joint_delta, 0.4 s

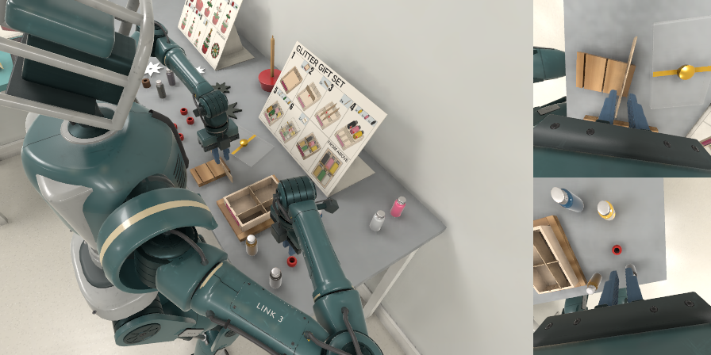R joints 75 64 -83 138 -99 91 -107, 302 -217 129, 0 0 -100, 1 -100 0, 14. L joints 80 52 -103 133 -108 79 -7, 307 173 66, 0 0 -100, 100 0 0, 20. Torso joints 399. Base. Camera 55 -528 868, 32 54 -78, 86 -51 0

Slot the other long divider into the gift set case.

L467491482480456478502500 B500500500
